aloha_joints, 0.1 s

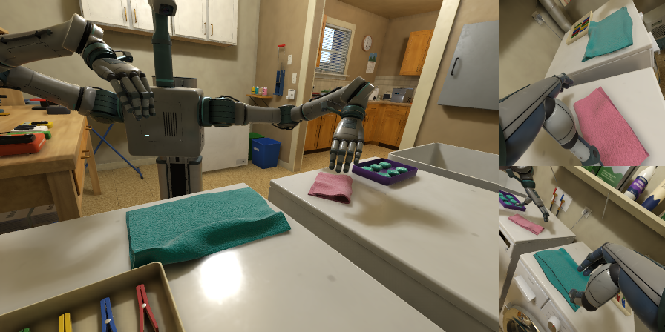R joints 126 52 91 127 88 59 -161, 389 41 203, 8 28 -96, 61 75 27, 36, tips 15 22 122, 21 73 123, 4 73 123, -13 74 120, -28 75 108. L joints 103 115 98 98 -35 -102 -12, 349 547 75, 0 0 -100, -88 48 0, 93, tips 15 36 106, 21 -130 99, 4 -132 103, -13 -132 100, -32 -123 78. Torso joints 665. Camera 936 249 284, -93 8 -35, 6 100 5
[1.795, 2.014, 1.716, 1.706, -0.615, -1.772, -0.215, 1.00, 0.015, 0.036, 0.106, 0.021, -0.130, 0.099, 0.004, -0.132, 0.103, -0.013, -0.132, 0.100, -0.032, -0.123, 0.078, 2.191, 0.912, 1.592, 2.224, 1.540, 1.028, -2.803, 0.39, 0.015, 0.022, 0.122, 0.021, 0.073, 0.123, 0.004, 0.073, 0.123, -0.013, 0.074, 0.120, -0.028, 0.075, 0.108, 0.665]

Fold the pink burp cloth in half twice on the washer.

[1.795, 2.015, 1.713, 1.707, -0.617, -1.769, -0.217, 1.00, 0.015, 0.029, 0.110, 0.021, -0.122, 0.106, 0.004, -0.123, 0.111, -0.013, -0.124, 0.108, -0.029, -0.116, 0.087, 2.191, 0.912, 1.592, 2.224, 1.540, 1.028, -2.803, 0.39, 0.015, 0.021, 0.122, 0.021, 0.074, 0.123, 0.004, 0.073, 0.122, -0.013, 0.074, 0.120, -0.028, 0.075, 0.108, 0.665]
